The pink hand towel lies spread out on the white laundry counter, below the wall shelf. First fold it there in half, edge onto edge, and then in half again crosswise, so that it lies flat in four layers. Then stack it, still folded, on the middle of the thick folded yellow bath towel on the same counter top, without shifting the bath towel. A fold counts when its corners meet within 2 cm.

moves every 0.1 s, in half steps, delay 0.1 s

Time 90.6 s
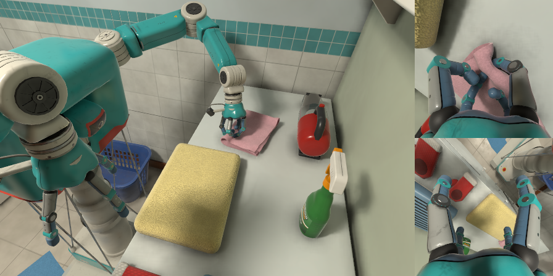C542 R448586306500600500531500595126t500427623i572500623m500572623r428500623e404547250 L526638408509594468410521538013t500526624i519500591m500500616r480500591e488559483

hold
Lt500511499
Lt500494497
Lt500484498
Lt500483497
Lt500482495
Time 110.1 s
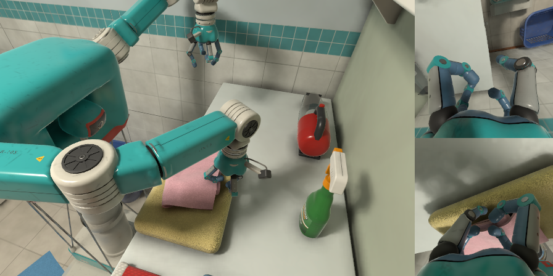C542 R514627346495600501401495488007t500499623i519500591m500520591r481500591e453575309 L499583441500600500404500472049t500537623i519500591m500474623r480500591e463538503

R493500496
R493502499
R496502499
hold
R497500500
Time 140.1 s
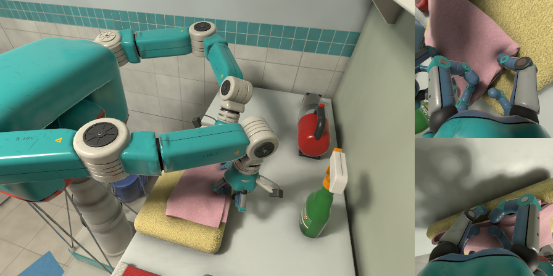C542 R518631340486599504401486491007t500500623i519500591m500520591r481500591e454577326 L507625362474584452412500547048t500538623i519500591m500477622r480500591e497568456

hold
R497496500501500501500
L506500500
R499496499 L508502497
L511502497
Rt500502499 L513500498
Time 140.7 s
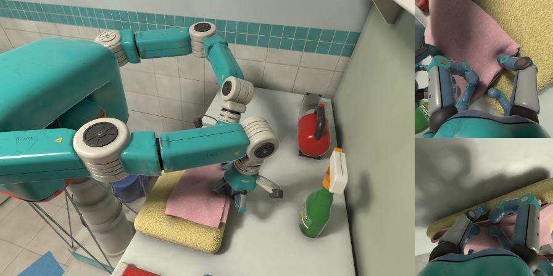C542 R517631340485599505401486491007t500499624i519500591m500519591r481500591e454576326 L507625362474584452412500547047t500538623i519500591m500477622r480500591e497569455

L511500497
L510500498
hold
Rt500502499
hold
Rt500503498
hold
R499496499
R498494496
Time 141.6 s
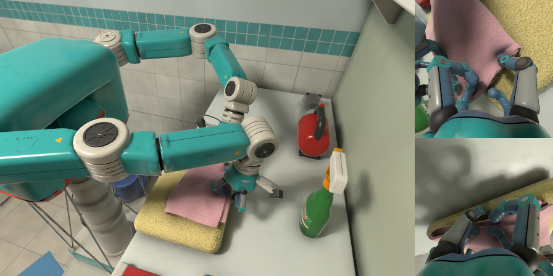C542 R517631339485599505401486491007t500500623i519500591m500519591r481500591e454576326 L509625362474584452412500547047t500539623i519500591m500478622r480500591e497569454

R498494496
R500494497
R500494497
R497494497
hold
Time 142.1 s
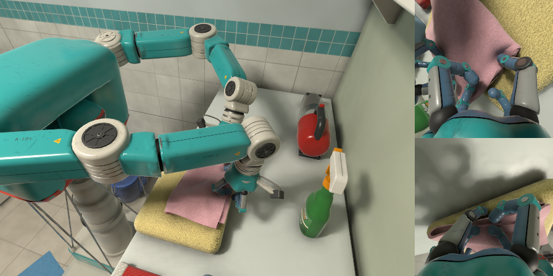C542 R517630338485599505401486491005t500501623i519500591m500519591r481500591e454576325 L509625362474584452412500547047t500539623i519500591m500478622r480500591e497569454

hold
hold
Rt500501500
hold
hold
R499496501501500501500e497494535
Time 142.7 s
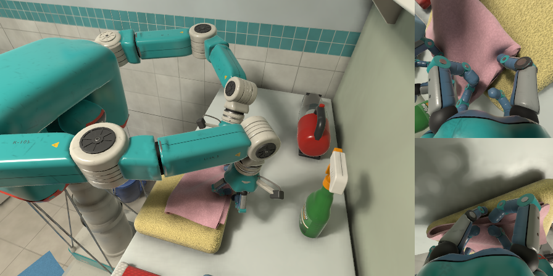C542 R517630338485599505401486491006t500500623i519500591m500519591r481500591e454576322 L510625362475584452412500547047t500539623i519500591m500478622r480500591e497569454

Re497494538
R497496500
R499496499
hold
Rt500501499
R501494501497504497500e503506470
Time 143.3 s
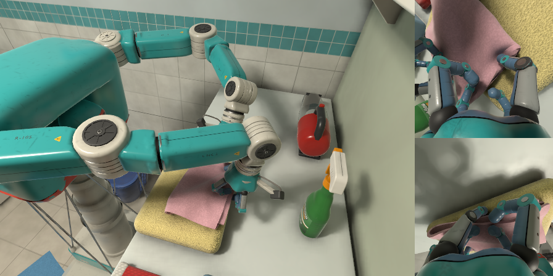C542 R517630338484599506402485491006t500500623i519500591m500519591r481500591e453575327 L510625362475584452412500547047t500538623i519500591m500477622r480500591e497569454

R500490503496506496500
R499488501496506493500
R497484503497504492500t500499501
R494484503498504496500
R493484504500504500500
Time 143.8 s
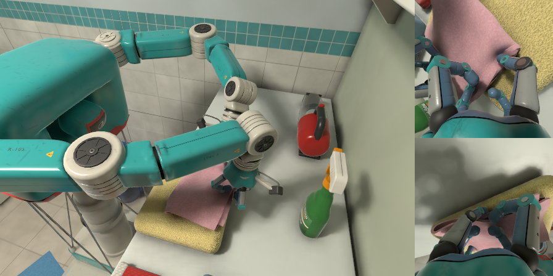C542 R517627339490599503401490495005t500501623i519500591m500519591r481500591e454577315 L510625362475584452412500547047t500538623i519500591m500477622r480500591e497569454

R492484506
R492484503501502501500
hold
R499494501500500503500
hold
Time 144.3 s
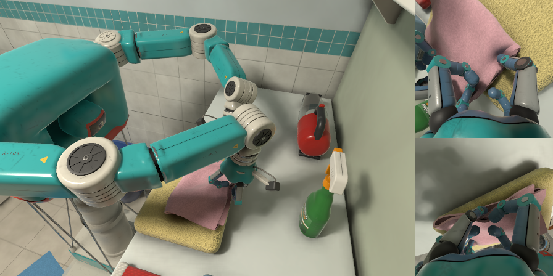C542 R516624339489599503401489498006t500500624i519500591m500519591r481500591e454576312 L510625362475584452412500547047t500538623i519500591m500477622r480500591e497569454

hold
hold
R495504506501500499500
R489510512
R486510512
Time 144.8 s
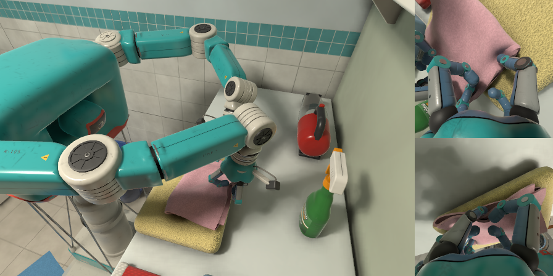C542 R516624340488599503401488497006t500500624i519500591m500519591r481500591e454576313 L510625362475584452412500547047t500538623i519500591m500477622r480500591e497569454

R489508512
R493504507
hold
hold
Rt500500499
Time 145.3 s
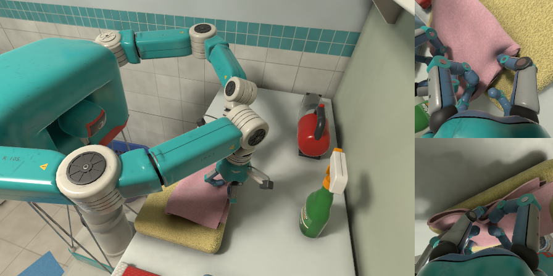C542 R513627342489599504401489497006t500500624i519500591m500519591r481500591e453579310 L510625362475584452412500547047t500538623i519500591m500477622r480500591e497569454

R499502501500498500500
R499504501
R499504501
R500502500501500501500
R501502499
R506502497500500500500t500499501
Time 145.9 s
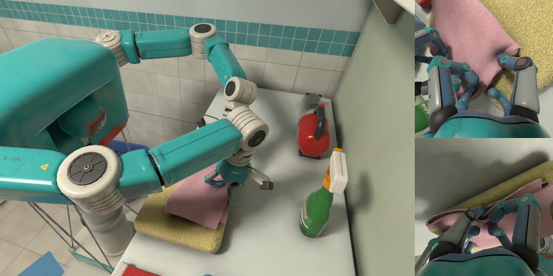C542 R513627342488599504401489496006t500501622i519500591m500519591r481500591e453579311 L510625362475584452412500547047t500538623i519500591m500477622r480500591e497569454

R508500497
R511500497t500498502
R511500497t500497503
R508500497t500496503
R504500498t500495503
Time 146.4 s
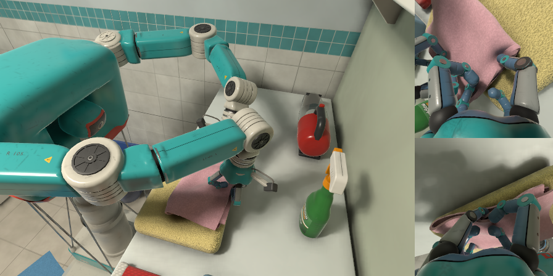C542 R516628341488599504401488496003t500503621i519500591m500519591r481500591e454578315 L510625362475584452412501547047t500538623i519500591m500477622r480500591e497569454

Rt500493504
hold
Rt500492504
R501500499t500492504
R504500498t500491504
R506502497t500491504
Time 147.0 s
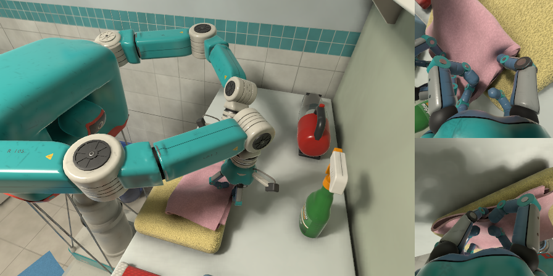C542 R516628341488599504401488496004t500502622i519500591m500519591r481500591e454578316 L509625362475584452412501547048t500538623i519500591m500477622r480500591e497569454

R504502498
Rt500491505
Rt500490505
hold
R500498500t500490505
hold
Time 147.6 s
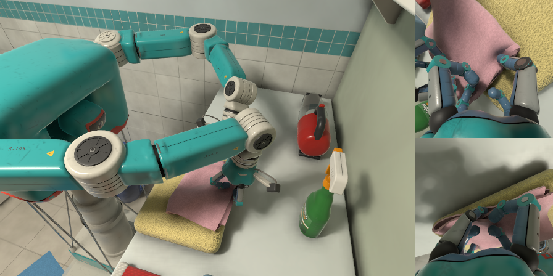C542 R517628341488599504401488496005t500501622i519500591m500519591r481500591e454577318 L509625362475584452412501547048t500538623i519500591m500477622r480500591e497569454

Re500514503
hold
Rt500498501e500516506
Rt500501500
Rt500503499e499514507
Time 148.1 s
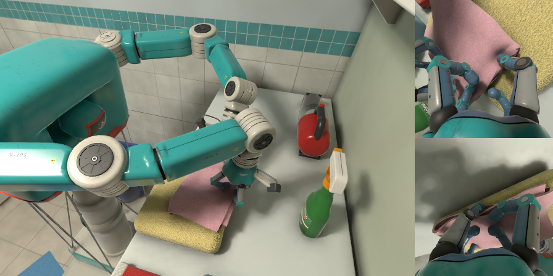C542 R517628341488599504401488496014t500493627i519500591m500519591r481500591e454580318 L510625362475584452412500547048t500538623i519500591m500477622r480500591e497569454

R500494500499500499500t500504498
R500490497498502496500t500505498
R507490493498500493500t500505497
R515496490497500492500t500504498
R518504492496500493500
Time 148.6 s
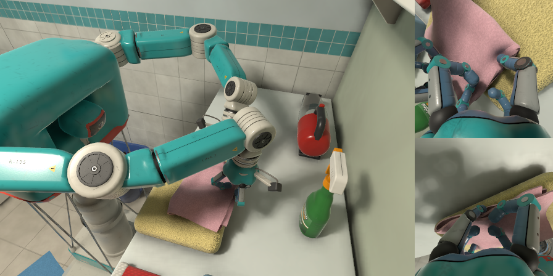C542 R518627340492600503400492497008t500498624i519500591m500519591r481500591e454582317 L510625362475584452412501547048t500538623i519500591m500477622r480500591e497569454

R515510495498500496500
R508514497
R500516500501500501500
R494514503502500504500
R490508505502500507500
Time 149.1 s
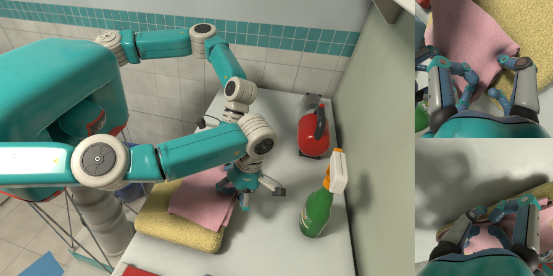C542 R521630339494600502400494497006t500500623i519500591m500519591r481500591e454580321 L510625362475584452412501547048t500538623i519500591m500477622r480500591e497569454

R487500505503500508500
R486496503503500508500
R493494502
R499490501499500499500
R499486501498500496500
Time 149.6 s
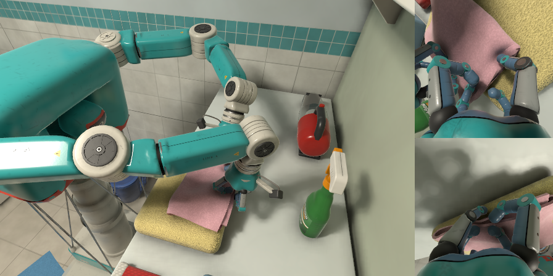C542 R518631340488599504401488497006t500500623i519500591m500519591r481500591e454578325 L510625362475584452412500547048t500538623i519500591m500477622r480500591e497569454

R497484500498500496500
R496482502
R496482502
R494484500501500501500
R494484503
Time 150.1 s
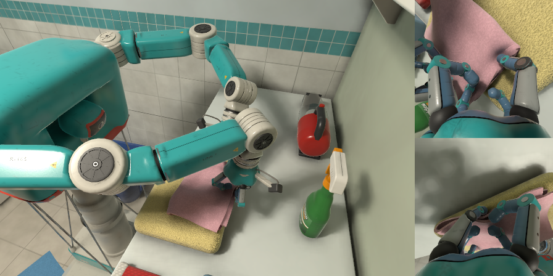C542 R518627340490599503401490497006t500500624i519500591m500519591r481500591e454581319 L510625362475584452412501547048t500538623i519500591m500477622r480500591e497569454

R494488503500500503500
hold
hold
hold
R494500500502500504500
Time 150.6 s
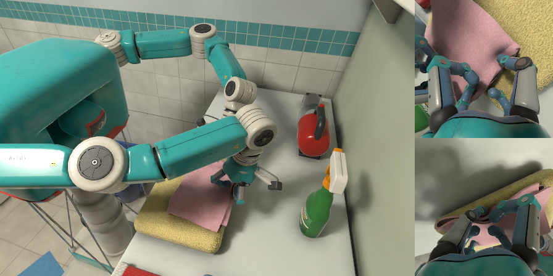C542 R517625340489599504401489497006t500500624i519500591m500519591r481500591e454580319 L510625362475584452412501547048t500538623i519500591m500477622r480500591e497569454

R489500500504500507500
R486498503503500508500
R484498502503500508500
R485498505503500508500
R484496502503500508500
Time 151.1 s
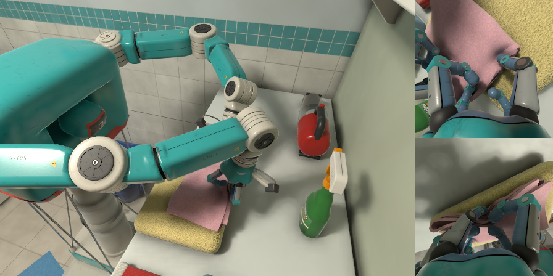C542 R514625341482598507402482496006t500500624i519500591m500519591r481500591e454580319 L510625362475584452412501547048t500538623i519500591m500477622r480500591e497569454

R483494503503500508500
R483492503503500508500t500501499
R487490502
R492488500500500503500
R494492497
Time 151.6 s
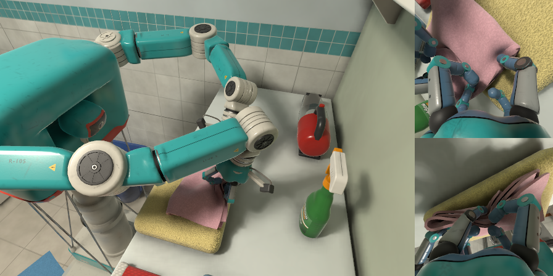C542 R510624341476597509403476496006t500500623i519500591m500519591r481500591e454581318 L510625362475584452412501547048t500538623i519500591m500477622r480500591e497569454

hold
hold
R499496501
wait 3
R506494503498500496500
R510490504497500492500t500502500
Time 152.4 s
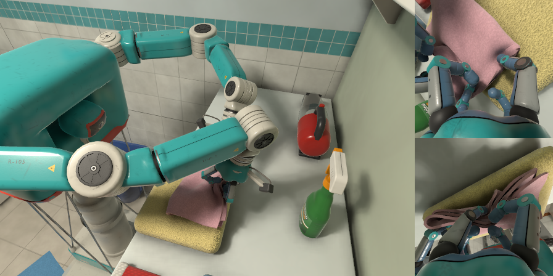C542 R510623341475597509403476496006t500500623i519500591m500519591r481500591e454581317 L510625362475584452412501547048t500538623i519500591m500477622r480500591e497569454

R511488505495500490500
R511490502497500492500t500501500
R510494501498500493500t500499500
R507496501498500496500
hold
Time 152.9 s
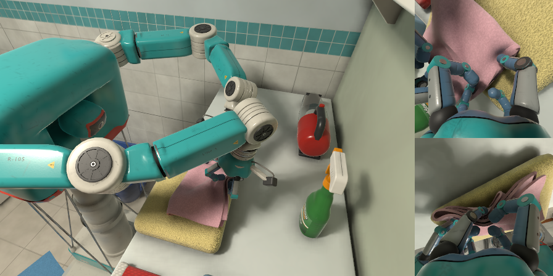C542 R513621342483598506402483496005t500501623i519500591m500519591r481500591e454579318 L510625362475584452412501547048t500538623i519500591m500477622r480500591e497569454

R501496501
hold
hold
R496498496
R491498492501500501500
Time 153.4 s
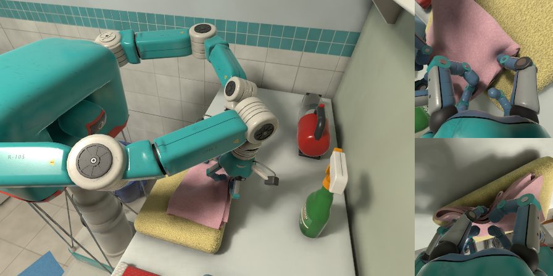C542 R514621342483598505401483497006t500500623i519500591m500519591r481500591e454578319 L510625362475584452412501547048t500538623i519500591m500477622r480500591e497569454

R488498486502500504500
R490500485502500504500
R490500485
R490500485e499508472
R493500490
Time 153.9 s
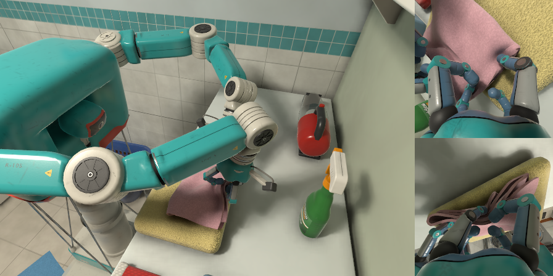C542 R511621338481598506402481496006t500500623i519500591m500519591r481500591e453582313 L510625362475584452412501547048t500538623i519500591m500477622r480500591e497569454

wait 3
Rt500501499
hold
R500498500
Rt500501500
R498500496500500503500
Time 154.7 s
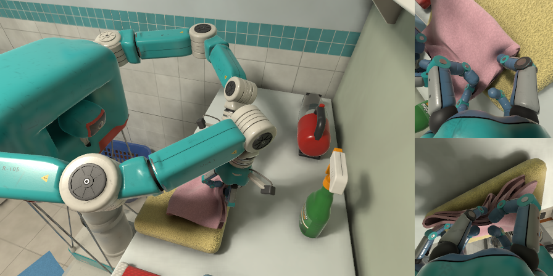C542 R511622337481598507402481497006t500500623i519500591m500519591r481500591e453582311 L510625362475584452412501547048t500538623i519500591m500477622r480500591e497569454

R495502487502500504500
R491502480502500504500
R488502475502500504500e499502472
R486502474500502506500e496502472
R488502475500500506500e495500476
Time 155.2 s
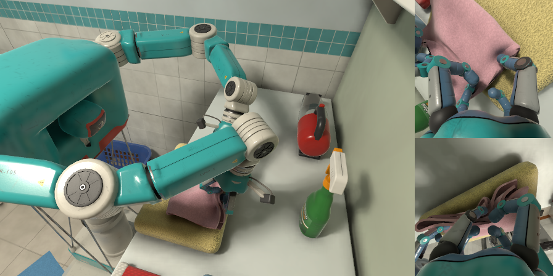C542 R509623333477597507403478496006t500500623i519500591m500519591r481500591e453582308 L510625362475584452412501547048t500538623i519500591m500477622r480500591e497569454

R489504476503500506500e495504479
R489502476502500504500e496502477
R491500483502500504500
hold
Rt500499500
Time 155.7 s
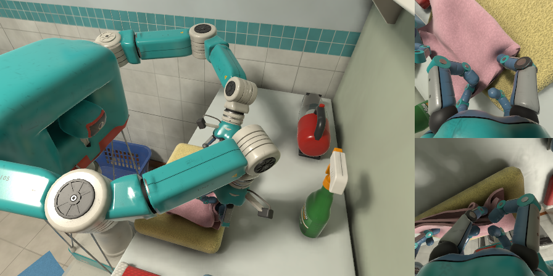C542 R506624327473596509404473496005t500500623i519500591m500519591r481500591e452583302 L510625362475584452412500547048t500538623i519500591m500477622r480500591e497569454

hold
hold
R494496489500500497500
R489496471497500494500t500501500e484504452
R486500454498500493500e483496437
R486502448498500493500e480488434
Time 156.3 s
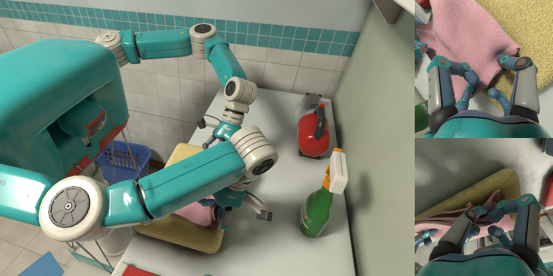C542 R506623324475597508403476496007t500499623i519500591m500519591r481500591e451583297 L510625362475584452412501547048t500538623i519500591m500477622r480500591e497569454

R486500445498500493500e477488437
R484496444498500493500e471482437
R482488450501502490500e470480436
R476472458505506486500
R471460478508510486500
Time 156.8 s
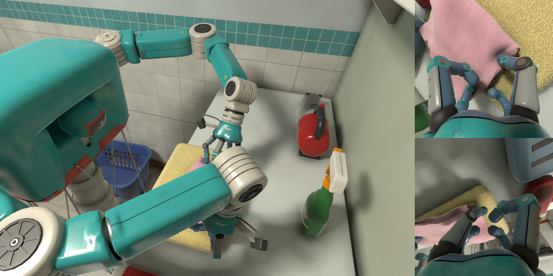C542 R502624311482598507402482497006t500500623i519500591m500519591r481500591e443579279 L510625362475584452412501547048t500538623i519500591m500477622r480500591e497569454

R469454498510512487500
R469456515510512487500 L503492503
R471458528508512488500 L504476507
R473466538508514488500 L500464508503496497500
R473474546510516490500 L492458506510490495500
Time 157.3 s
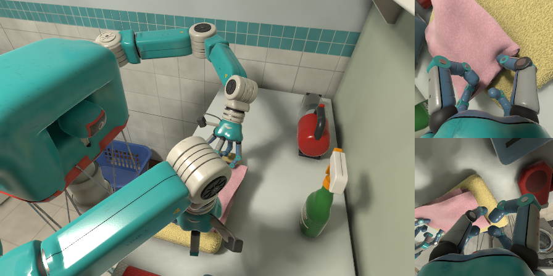C542 R494612310497599516400496507006t500500623i519500591m500519591r481500591e434577266 L510623362475584452412501547048t500537623i519500591m500475623r480500591e497569455

R474484545510516493500 L482460502518486492500
R479494543508516494500 L474460498522484491500
R484500532505512494500 L473466497520484491500
L482480499
L493492502503498500500
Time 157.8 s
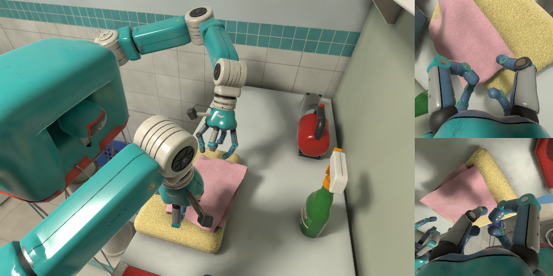C542 R489609321508597522402503521006t500500623i519500591m500519591r481500591e432579264 L506614363486592462407501536049t500537623i519500591m500474623r480500591e495555452

hold
hold
hold
L487486499506496497500
L480478498510492495500
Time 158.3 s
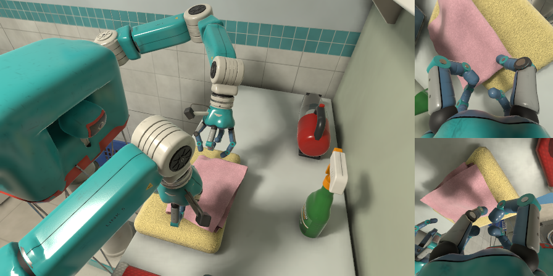C542 R489609321508597523402503521006t500500623i519500591m500519591r481500591e432579264 L505613363486592463406500535049t500537623i519500591m500474623r480500591e495555452

R497496500
L494494500
hold
hold
Lt500508500m500507501
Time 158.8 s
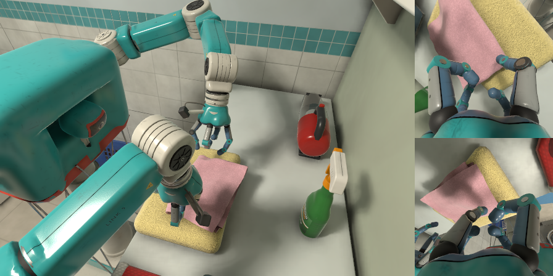C542 R489609321508597523402503521006t500500623i519500591m500519591r481500591e432579264 L503611362489594467405500531049t500537623i519500591m500474623r480500591e494551451

Lm500506501
Lm500507501
Lm500508499
Lm500506499
hold
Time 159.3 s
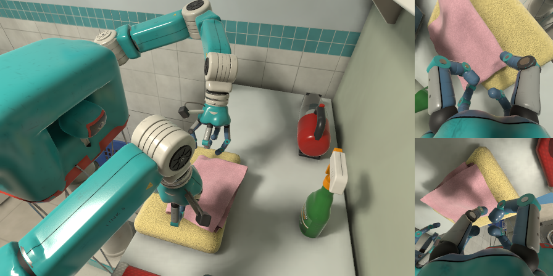C542 R489609321508597523402503521006t500500623i519500591m500519591r481500591e432579264 L503610362489594467405500532050t500544623i519500591m500481624r480500591e494551451

hold
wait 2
Rt500494501m500495502
Rt500489503
Rt500489503m500500504
Rt500489502m500503505
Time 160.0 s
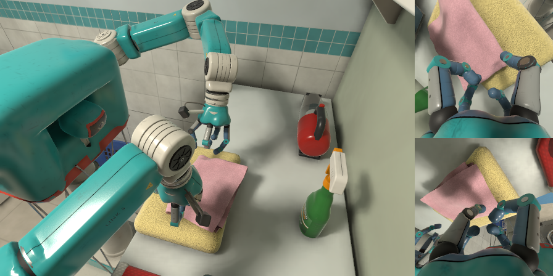C542 R489609321508597523402503521009t500493625i519500591m500516593r481500591e432579264 L503610362489594467405500531046t500545623i519500591m500485623r480500591e494551451

Rt500489502m500504505
Rt500489501m500503505
Rt500494500m500502504
Rt500498499m500502504
Rt500502498m500502504
